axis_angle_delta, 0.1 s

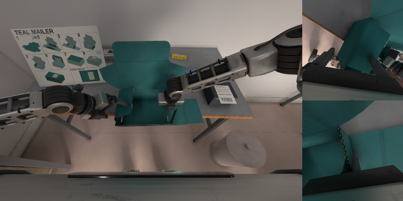R 414 -87 17, 22 0 -98, 2 -100 0, 2. L 345 157 100, 32 -41 -85, 28 -82 50, 106. Base. Head 0 56. Camera 110 0 520, 56 0 -83, 0 -100 0

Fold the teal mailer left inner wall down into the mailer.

right position: -0.1 0.1 -0.5; rotation: -0.89 0.33 -0.31 0.4; gripper: 0.0
left position: -0.7 -0.1 -0.1; rotation: 0.00 0.22 0.97 6.7; gripper: 10.6
base: 0.0 0.0 0.0
